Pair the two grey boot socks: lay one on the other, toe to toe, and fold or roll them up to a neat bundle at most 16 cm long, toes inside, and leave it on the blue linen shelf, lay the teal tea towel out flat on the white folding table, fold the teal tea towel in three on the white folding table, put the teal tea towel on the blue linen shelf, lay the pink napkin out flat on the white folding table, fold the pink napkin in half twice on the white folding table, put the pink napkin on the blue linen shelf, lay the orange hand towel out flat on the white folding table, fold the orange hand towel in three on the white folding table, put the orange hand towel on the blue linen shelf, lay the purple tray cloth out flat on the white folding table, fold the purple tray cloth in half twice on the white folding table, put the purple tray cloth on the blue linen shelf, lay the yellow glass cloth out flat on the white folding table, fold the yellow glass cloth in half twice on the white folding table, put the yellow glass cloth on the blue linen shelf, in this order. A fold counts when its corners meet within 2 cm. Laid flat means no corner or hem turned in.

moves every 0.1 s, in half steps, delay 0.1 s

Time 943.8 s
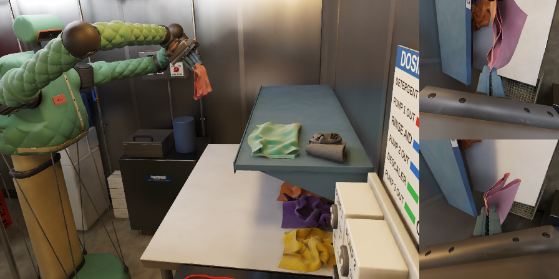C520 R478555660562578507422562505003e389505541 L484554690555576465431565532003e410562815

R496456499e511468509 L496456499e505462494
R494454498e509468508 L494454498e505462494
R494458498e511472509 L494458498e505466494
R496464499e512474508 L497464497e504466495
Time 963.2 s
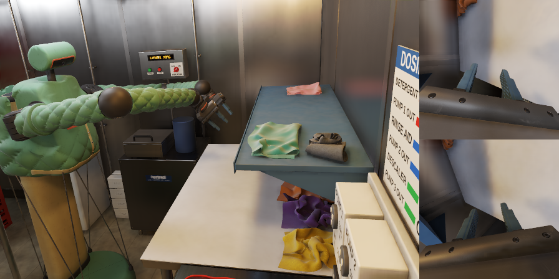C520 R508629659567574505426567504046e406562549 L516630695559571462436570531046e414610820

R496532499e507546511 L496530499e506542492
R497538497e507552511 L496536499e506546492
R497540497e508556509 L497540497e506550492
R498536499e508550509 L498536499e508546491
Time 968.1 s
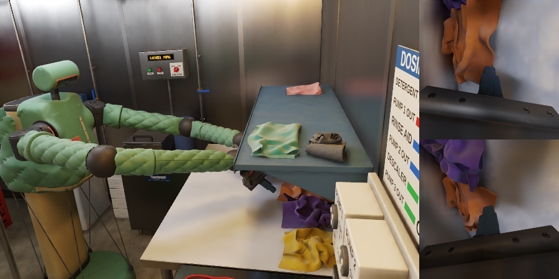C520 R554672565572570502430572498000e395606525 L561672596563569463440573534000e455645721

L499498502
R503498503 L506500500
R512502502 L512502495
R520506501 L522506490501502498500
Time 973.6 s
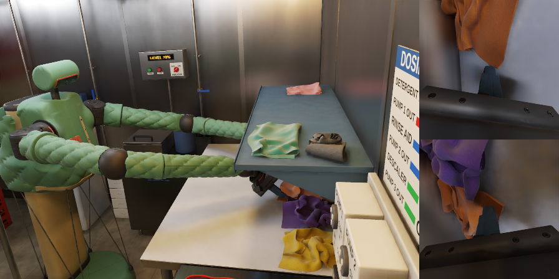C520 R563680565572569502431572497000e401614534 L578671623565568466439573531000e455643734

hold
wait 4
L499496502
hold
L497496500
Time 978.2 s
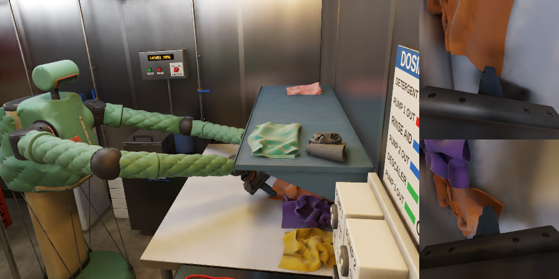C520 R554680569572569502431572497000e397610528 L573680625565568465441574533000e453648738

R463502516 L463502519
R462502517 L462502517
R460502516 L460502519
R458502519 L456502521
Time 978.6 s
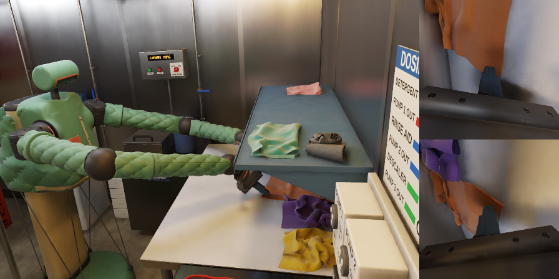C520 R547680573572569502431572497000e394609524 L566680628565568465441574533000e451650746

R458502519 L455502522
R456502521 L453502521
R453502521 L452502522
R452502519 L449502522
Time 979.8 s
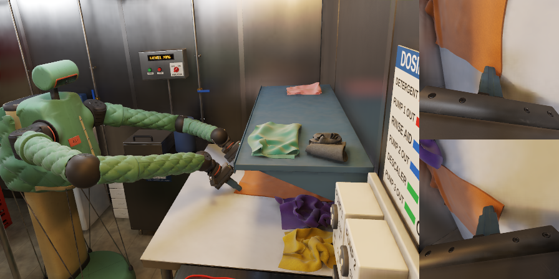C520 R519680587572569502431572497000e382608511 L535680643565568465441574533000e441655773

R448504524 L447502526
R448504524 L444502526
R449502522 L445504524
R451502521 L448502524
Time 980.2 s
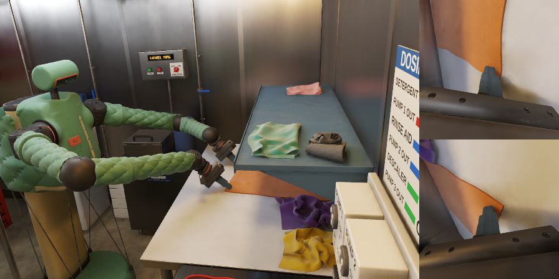C520 R508680592573569502431573497000e379609507 L524680649565568465441574533000e437656782

R451502521 L448502524
R451502521 L447504526
R452502522 L446502523
R452502522 L448502521
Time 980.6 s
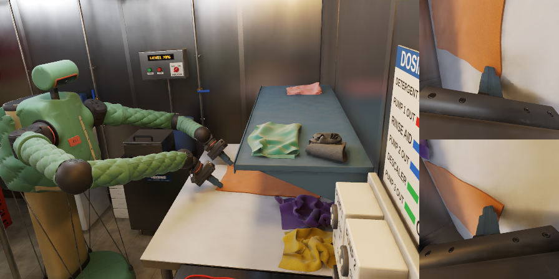C520 R499680597572569502431572497000e376611505 L513680655565568465441574533000e432656790

R453502521 L449502522
R455502519 L452502522
R455502519 L452502522
R456502518 L453502521
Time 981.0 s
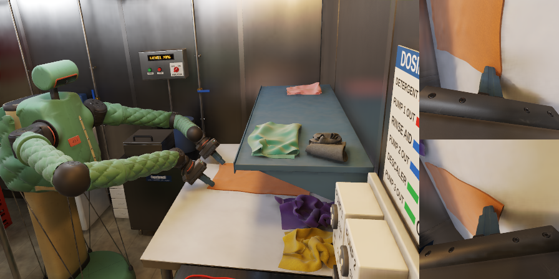C520 R489680601572569502431572497000e375612503 L503680659565568465441574533000e428655796

R459502517 L455502519
R460502519 L456502518
R462502517 L460502519
R464502514 L462502517
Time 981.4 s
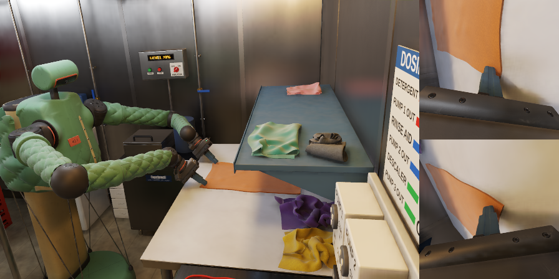C520 R481680605572569502431572497000e373613502 L494680664565568465441574533000e423655803

R464502514 L463502516
R468502512 L466502515
R470502514 L467502514
R472502511 L470502514
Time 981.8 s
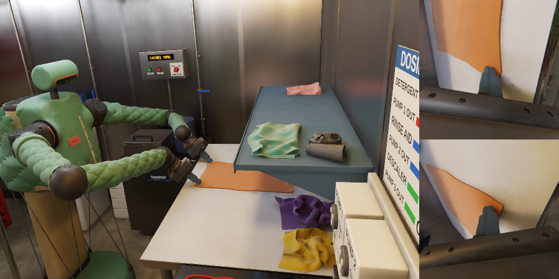C520 R474680609572569502431572497000e372615501 L487680667565568465441574533000e420654807

R474502509 L472502511
R478502507 L477502509
R479502506 L478500507
R481502507 L481502507
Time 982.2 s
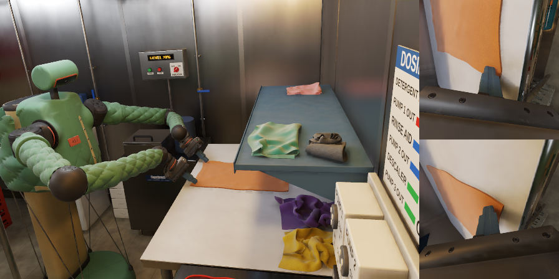C520 R470680611572569502431572497000e372615501 L482680670565568465441574533000e417653810

R483502504 L484502507
R487502502 L486500504
R492502501 L489502501
L493502499
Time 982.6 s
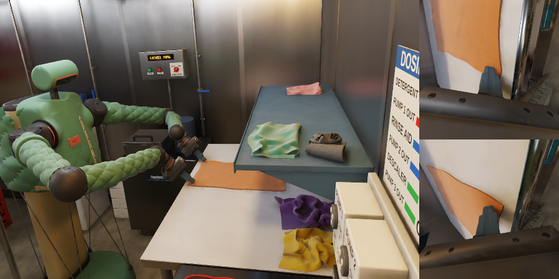C520 R467680612572569502431572497000e372616501 L480680671565568465441574533000e416652812

R496502499
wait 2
R496494499 L496492499
R494484500 L496482499
R494472500 L496470499
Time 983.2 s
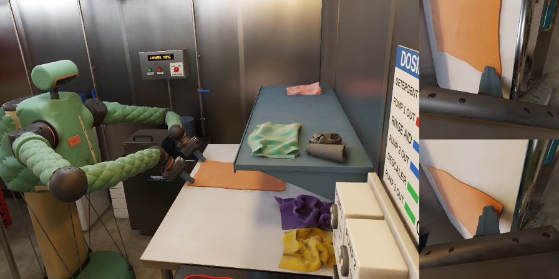C520 R467679612572569502431572497000e372616501 L479679671565568465441573533000e416652813

R494464500500500500514 L493464499500500500514
R492464501502500501509 L490464499499500502509
R489468501500500503540 L487468500500500503540
R482472500500500506540 L482472500505498507540
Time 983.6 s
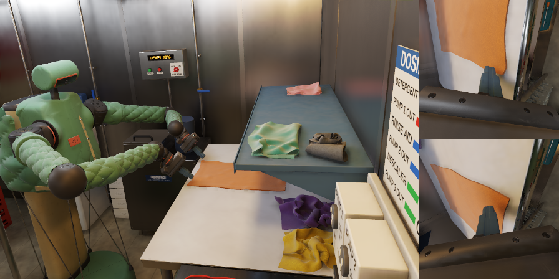C520 R466673613572570502430572497000e371613500 L478673671564568465440573533002e416650813

R473476501501502508540e500476500 L477476499505496510540
R472480502501502508540 L479480497505496510540
R478484505501500508536 L480486499503496508538
R486492501500500506500 L486492498
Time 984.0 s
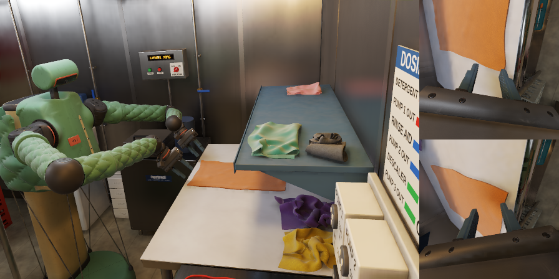C520 R462668613568573502427568498052e371607500 L474668671561573468435568533050e419647811

L493494499500500503500
L497496500
hold
hold
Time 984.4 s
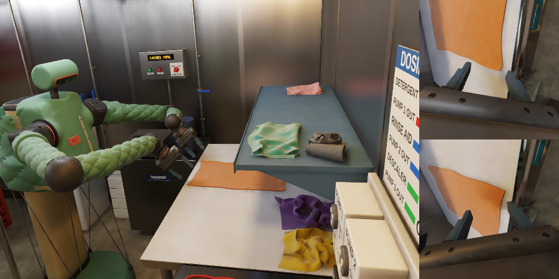C520 R460667613566575502425566498070e370606500 L473667672559575469433566533070e419647810

hold
R497498500
R499498502
hold
R498498499
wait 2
R496504499500500500508 L497502497502500501508
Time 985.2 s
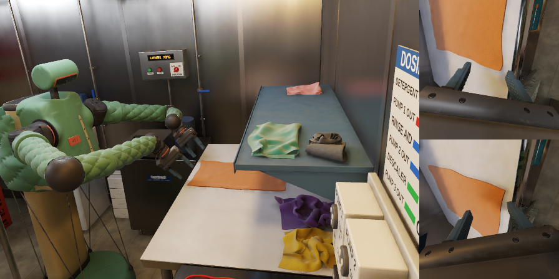C520 R460668614566575502425566498070e371606500 L473667672559575469433566533070e419647810

R494510500500502503524 L495510496502498501524
R493518499499502504500 L494518498503496503500
R490526499499502507527 L493526499505496504527
R489530501499502507500 L493530499503496505500
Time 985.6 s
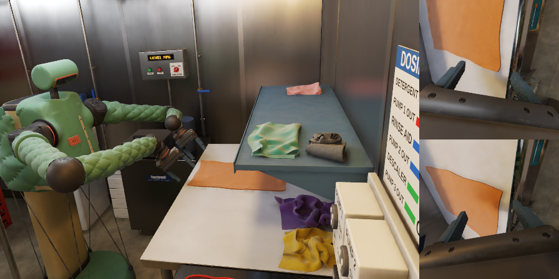C520 R460670614565576501424565498094e371608501 L473670671558576471432565533094e420648809

R490530502499502504503 L496532499503496505503
R492530501500502503500 L496530499
R496528499e506520505 L497528497
R500528497 L500528497e502516491
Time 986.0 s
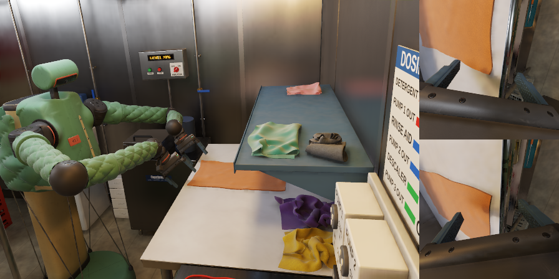C520 R458677614562579500421562499110e373611502 L472677671556579474429562533110e420651808

R503530497 L503532497
R505530497 L507528495500500500500
R505530497 L507528495
R504522495 L505520497
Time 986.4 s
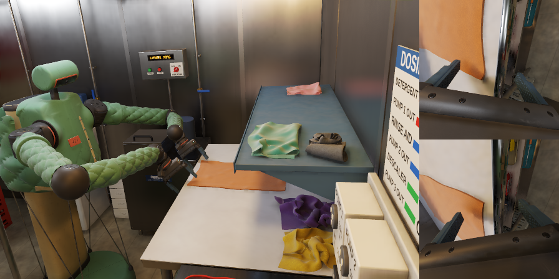C520 R459684614562579500421562500110e373615502 L473685671556579474429562533110e419654808

R500514497 L501512498
R498504499 L498502499
L498498499
hold
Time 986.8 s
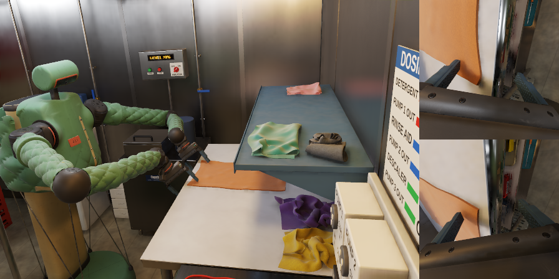C520 R460688613562579500421562500110e373618502 L474688670556579474428562533110e419655807

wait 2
R497498500 L497498500
R497500500 L497500500
hold
R497500497 L497500497
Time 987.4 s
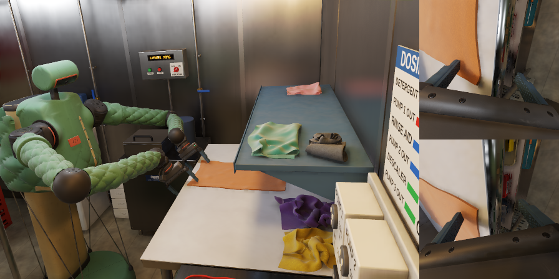C520 R460689613562579500421562499110e374618502 L474688671556579474429562533110e419655808

R497500497 L497500497
R498502499 L498500499
R497500500 L497500500
R493500502 L493500502
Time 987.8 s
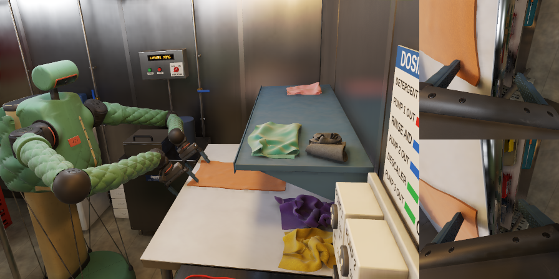C520 R460689613562579500421562500110e374618502 L474689670556579474429562533110e419655807

R489500501 L489500501
R487500502 L486500501
R485502503 L483500504
R482502503 L482500506
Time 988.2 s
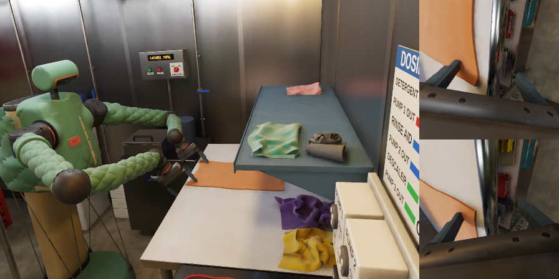C520 R458690614562579500421562499110e373619502 L472690671556579474429562533110e418656808

R482500503 L479500506
R480500504 L478500505
R478500505 L476500503
R479500503 L475500505
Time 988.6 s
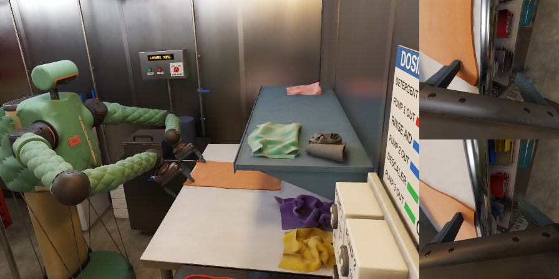C520 R455690615562578500422562500110e373620502 L468690672557578474429562533110e417655810

R479500503 L476500506
R478500505 L476500506
R479500503 L478500505
R482500503 L480500504
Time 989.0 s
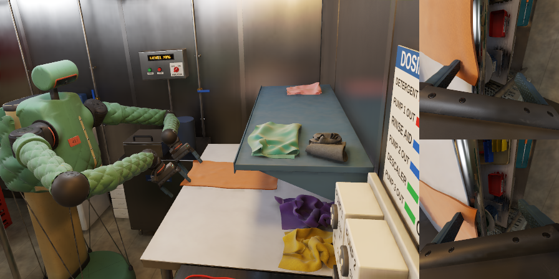C520 R451690616562578500422562499110e372621501 L464690674557578474429562533110e415655812

R485500503 L482500503
R486500501 L485500503
R489500501 L487500502
R492500501 L492500501
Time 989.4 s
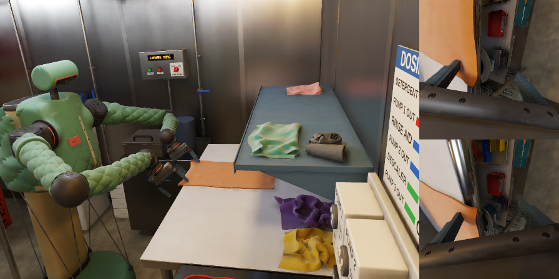C520 R448690617562578500422562500110e372621501 L461690675557578474429562533110e414655813

hold
hold
hold
hold
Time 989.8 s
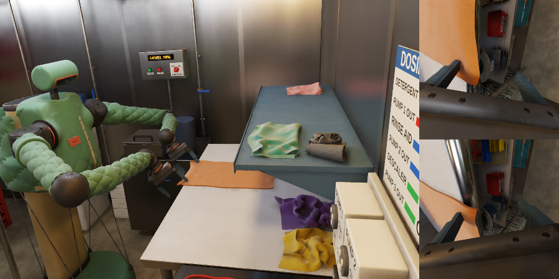C520 R447690617562578500422562500110e372621501 L460690675557578474429562533110e413655813

hold
hold
R498492499 L497492500
R500484497500502500495 L497484500500498500495
R500478497500502497500 L500476497500498497500
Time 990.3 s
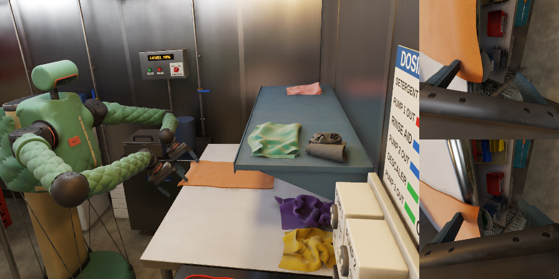C520 R447689617562578500422562500110e372621501 L460689675557578474429562533110e413655814

R501476496500502494491 L501474496498498496491
R507482495499504492500 L504480493498496493500
R514488496499506492493 L509488492497494492493
R520494496501508490500 L519494490495492490500
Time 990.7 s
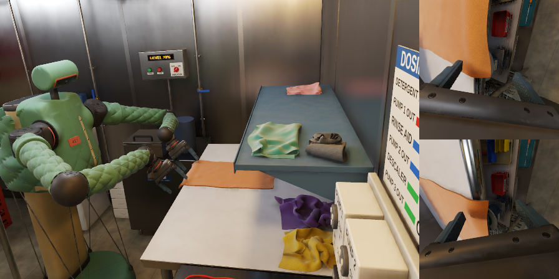C520 R449685616566575498425566501094e372620501 L461685674560575475431566530094e414654813

R526496494499510489493 L525496490496492489493
R526498494499510489500e515510513 L526496488496492489500
R525496495500510487493 L525494490496492489493
R520492496498508487500 L516492490496494489500
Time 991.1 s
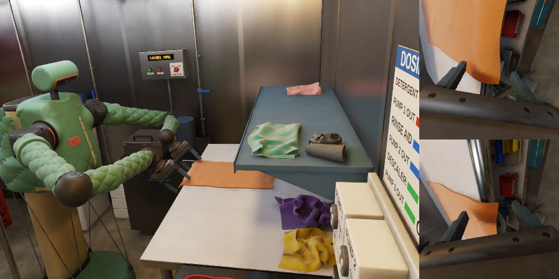C520 R455685615571570493430571506080e374622503 L467685672567570476434571524080e416658810

R514488496498506487493 L511488491496496489493
R503486497499502489500 L503484497496498489500e501500496
R497480497498500490491 L497478500496498489491
R494474498499500492500 L493474502498500490500
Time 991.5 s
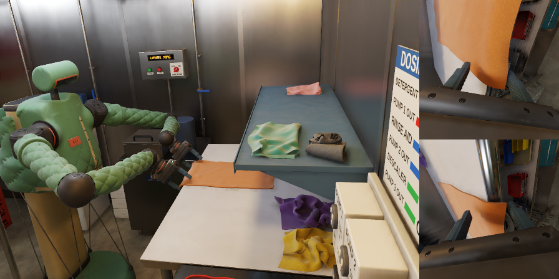C520 R458683615577564490437577508064e375623504 L469682671573564476439577520064e417659808

R493474499499500492491 L492472501498500493491
R492476501499500492500 L493476499498500493500
R493480502500500494488 L493482499498500493488
R493490499498500496500 L492492501
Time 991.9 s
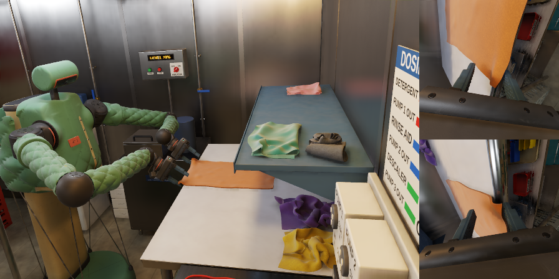C520 R456678615580559490442581507045e375622504 L468678672577559475444581518045e416658809

R491498498500500497485 L490498502500500497485
R488504498500500497500 L490502502
R487504500500500497488 L489504501498500499488
R489506501 L489504501498500499500
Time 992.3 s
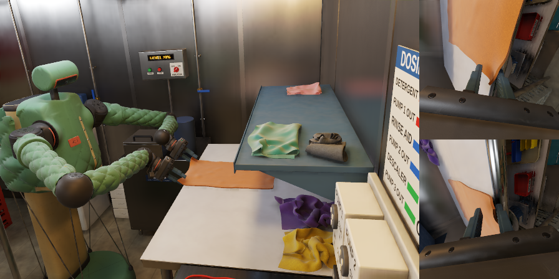C520 R455678615581557489443582507018e374623503 L467678672578558475445582518018e415658810

R490506499500500500492 L489506501500500497492
R492504501 L490506502
R493504499500500500495 L493504502500500500495
R493504499 L493502502
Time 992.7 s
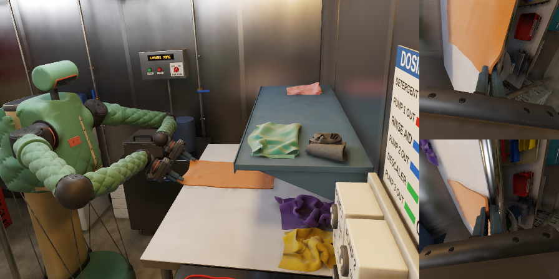C520 R453680615581557489443582507003e374624503 L465680673578557475446582517003e414659811

R493502499 L493504502
hold
hold
R498500499
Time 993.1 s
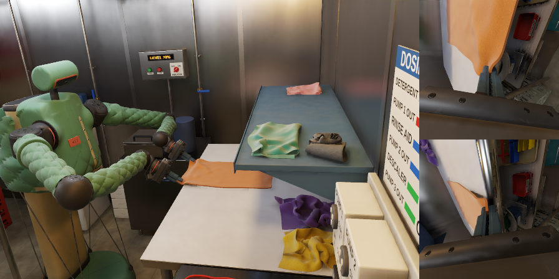C520 R453680615581557489443582507003e374625503 L464680673578557474446582517003e413660812

hold
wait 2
R498496499 L498496499
R497486497e502490501 L498488499
R494474498 L500478497502500501500
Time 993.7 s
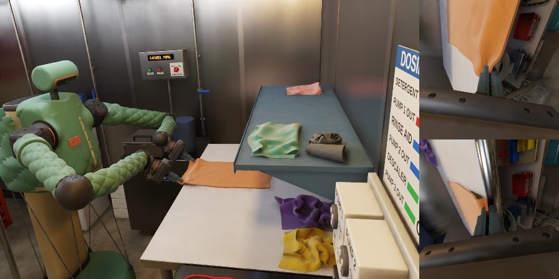C520 R453680615581557489443582507003e374625503 L464680673578557474446582517003e413659812

R493462499502500501500 L498462496
R490454499 L497452495502500501500
R489444501502502501500 L495444496500500503500
R490440502500502503500e503464500 L494442498500500503500
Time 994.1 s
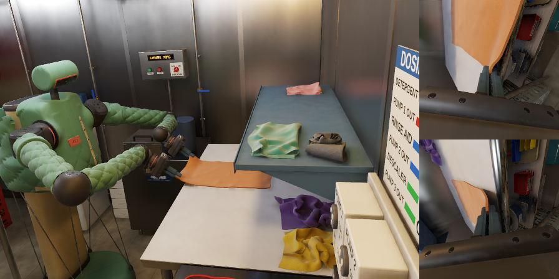C520 R451672615581558489443582508003e373620502 L464672672577558475445581518003e416657811

R493442502 L494442500503500503500
R494444500500500503500 L494444500503500503500
R494446498502500504500 L493446499502500504500
R494442498502500504500e496464499 L494442500502500504500
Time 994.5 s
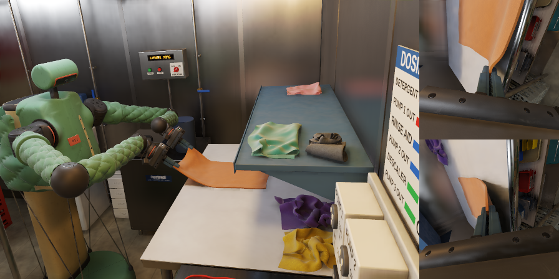C520 R450660616579560489441580508003e373613502 L464661673576560476443580519003e418652809

R493436502500500506500 L494438500502500504500e520478488
R492436503500500506500 L494438500502500504500
R492432501500500506500 L492436501502500504500
R490438497 L488444498502500504500
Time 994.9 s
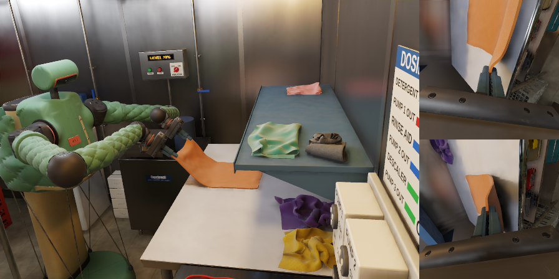C520 R449647616577563489438578509003e373603502 L463648673574563476440578520003e422646807

R491434498502500504500 L491440498502500504500
R491438498500500506500 L494444498502500504500
R493440499 L493446499502500504500
R492440501500500503500e495466503 L490442502502500504500
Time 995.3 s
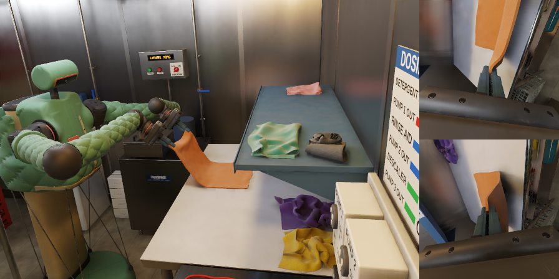C520 R448634616575565490435576508003e371596501 L462637673572565477438576520003e426642804

R492440501502500504500 L490442502502500504500e519474484
R490436499502500504500 L489440501502500504500
R488436498502500504500 L487440500502500504500
R490438499500500506500 L489440501502500504500
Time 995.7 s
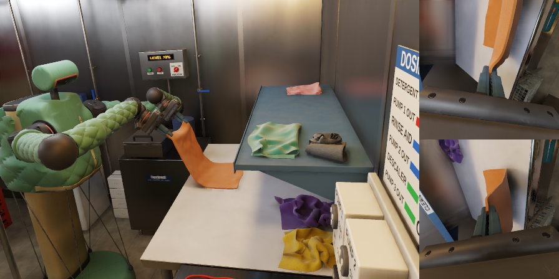C520 R447621616573567490433574509003e369587502 L460624674570567477436574521003e430635802

R492438501 L490440502502498504500
R490438502500500503500 L490440502502500504500
R489442501500500503500e495472503 L489442501500500503500
R489444501500500503500 L486442498500500503500e511454491
